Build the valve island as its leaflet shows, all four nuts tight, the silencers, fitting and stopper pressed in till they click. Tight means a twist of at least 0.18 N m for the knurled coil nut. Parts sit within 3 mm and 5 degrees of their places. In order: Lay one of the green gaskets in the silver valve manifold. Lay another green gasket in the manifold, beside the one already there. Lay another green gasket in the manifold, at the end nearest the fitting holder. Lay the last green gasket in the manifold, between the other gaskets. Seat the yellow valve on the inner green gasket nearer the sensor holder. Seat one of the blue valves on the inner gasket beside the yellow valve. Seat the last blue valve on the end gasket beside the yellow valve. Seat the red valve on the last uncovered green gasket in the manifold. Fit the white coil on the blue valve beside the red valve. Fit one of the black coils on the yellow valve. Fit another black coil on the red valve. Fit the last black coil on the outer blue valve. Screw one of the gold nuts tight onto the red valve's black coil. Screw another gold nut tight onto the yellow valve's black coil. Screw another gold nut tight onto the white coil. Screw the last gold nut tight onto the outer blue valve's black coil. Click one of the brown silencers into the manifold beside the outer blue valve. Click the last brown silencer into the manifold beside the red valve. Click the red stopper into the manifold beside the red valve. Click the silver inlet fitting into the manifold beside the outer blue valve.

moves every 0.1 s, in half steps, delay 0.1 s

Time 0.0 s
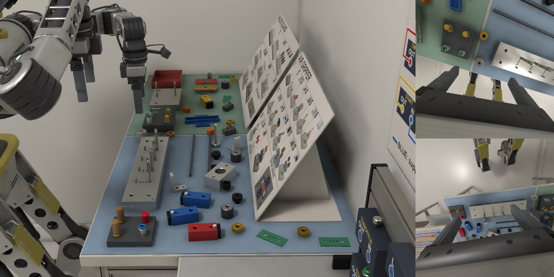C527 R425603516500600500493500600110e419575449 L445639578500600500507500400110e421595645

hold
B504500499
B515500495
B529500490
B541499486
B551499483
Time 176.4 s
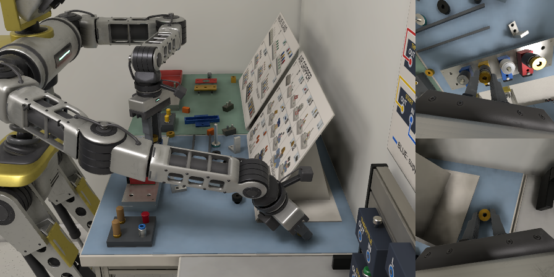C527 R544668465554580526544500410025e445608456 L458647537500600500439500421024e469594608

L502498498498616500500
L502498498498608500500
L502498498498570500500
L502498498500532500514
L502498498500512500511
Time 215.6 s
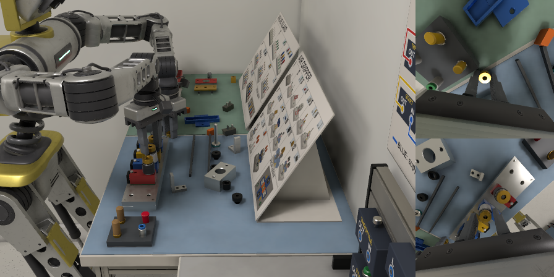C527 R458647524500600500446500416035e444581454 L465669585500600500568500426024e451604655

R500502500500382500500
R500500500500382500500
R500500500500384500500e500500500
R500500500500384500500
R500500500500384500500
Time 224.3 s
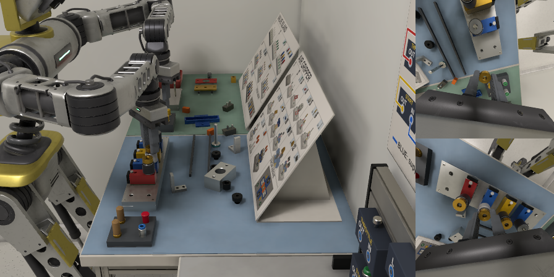C527 R458647524500600500440500580024e444587453 L461640575500600500413500549024e457587647

R502500498500592500500
R502500498500610500500e498494500
R502500498500618500500
R502500500500620500500
R502500500500618500500 L500498500
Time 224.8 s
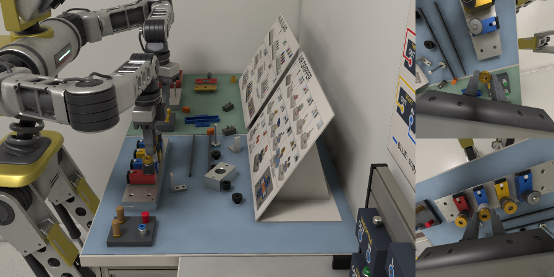C527 R458647524500600500523500597024e444586453 L460640575500600500413500549024e457587647

R502500500500618500500e501494504
R502500500500618500500
R502500502500618500500
R502500502500618500500e500490502
R504500501500618500500
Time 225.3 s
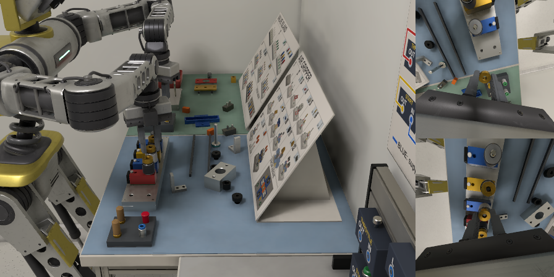C527 R458647523500600500598500521024e444585453 L460640575500600500413500549024e457587648

R504500501500618500500
R504500501500618500500
R504500501500618500500
R506500501500618500500e501492504
R506500501500618498500
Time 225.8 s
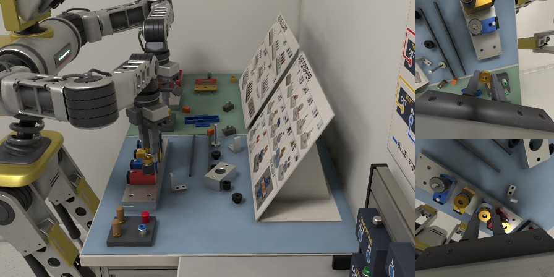C527 R457647524499600500562500421024e444584453 L460640575500600500413500549024e457587648

R506500501500618498500
R508500500500618498500e501492504
R508498498500616498500e498488502
R508498498498608498500
R508498498498594498500
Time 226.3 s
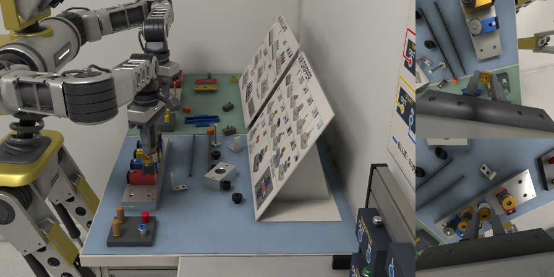C527 R457647524499600501457500410024e444582454 L460640575500600500413500549024e457587648

R507498496498566498500
R505498497500536498500
R504498499500516498500
R504498499
hold
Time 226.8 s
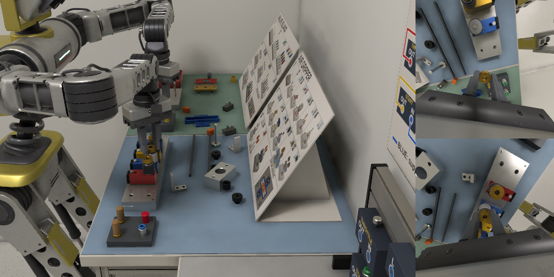C527 R458647524500600500418500443025e444581454 L460640575500600500413500549024e457587648

hold
R504498499500516500500
R504498499500530500500
R504498499500530500500
R502498502500524498500
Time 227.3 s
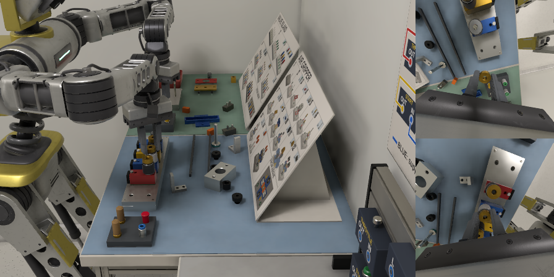C527 R458647523499600500411500454025e444581453 L460640575500600500413500549024e457587648

hold
R503498503500504500500
hold
hold
R503498503500514500500
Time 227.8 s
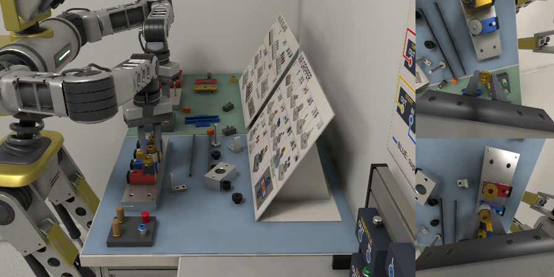C527 R458647523500600500407499462024e444581454 L460640575500600500413500549024e457587648

R503498503500528500500
R502498502502528498500
R504498501502522498500
R502500502500514500500
hold
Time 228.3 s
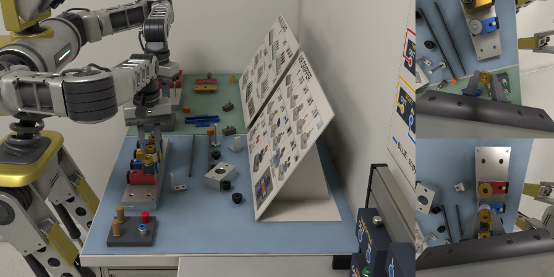C527 R458647523500600500402500480024e444581454 L460640575500600500413500549024e457587648

hold
R505500503502502500515 L500500492
R505498503502502500513 L499500478e513490475
R500500500500502500500 L497500447
R498498498 L493502422
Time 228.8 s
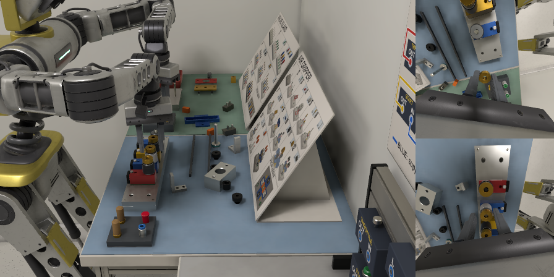C527 R458647524500600500402500482037e444581454 L460640572500600500413500549024e458586645

R500488498 L491508412
R499474496500500500492 L492516418
R494472483500496500500e482478482 L495518442
R489476461500492500500e468484466 L497516466
R482486428500492500500 L499508486
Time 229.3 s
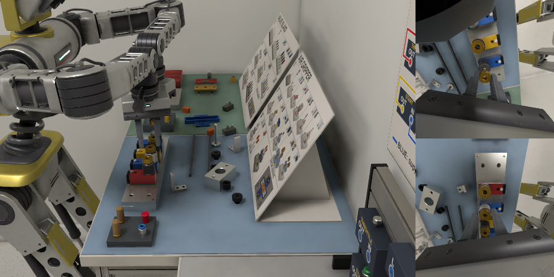C527 R457642521500600500402500480029e442578452 L458643552499600500413499549024e467586624

R474496401500492500500
R470500384500492500500 L500500500
R469500380500490500500
R468502382498490500500
R470506392498492500500
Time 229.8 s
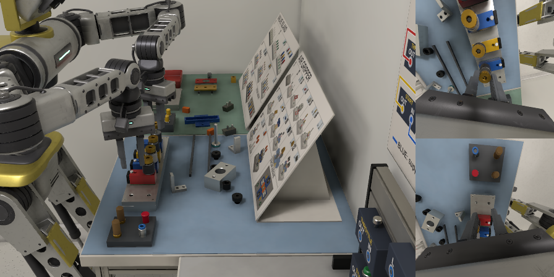C527 R450641492500600501404501472029e417583431 L458644551500600500413500549024e467587623

R478520417498492500500
R485534442498492502500
R493538467498494502500 L500500500
R499532486
R500518498
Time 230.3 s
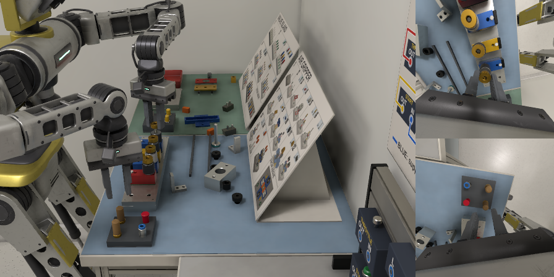C527 R445648474499600501406500466029e394590423 L458644551500600500413500549024e467587623

R500506500
R500502500500498498500
hold
R500500500500500500500
hold
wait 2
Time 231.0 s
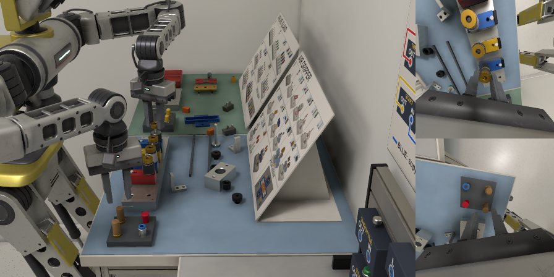C527 R445650474500600500406500465029e394590423 L458644551500600500413500549024e467587622

hold
R498498500
hold
R498500500
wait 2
L500502502
L500506502
L498508502
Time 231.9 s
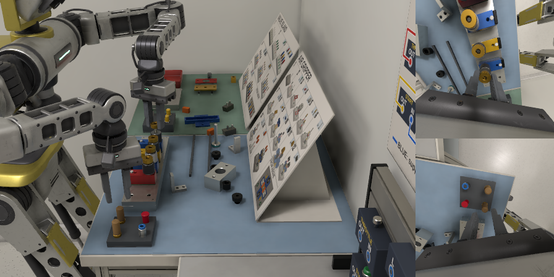C527 R445650474500600500406500465029e394590423 L458644551500600500413500549024e467587623

L498508502
L500508500
L502508500
hold
hold
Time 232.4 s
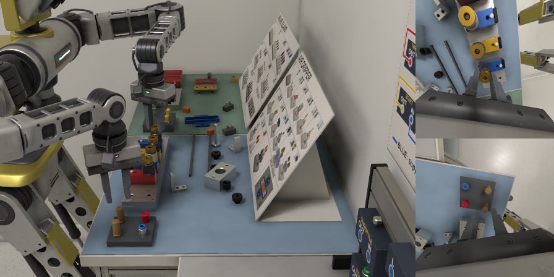C527 R445650474500600500406500465029e394590423 L458646551500600500413500549024e467588623

hold
R500506500 L500504500502530500500
R500516500 L502504500500564500500
R500532502 L502504500500592500500
R501546504 L502504500500610500500
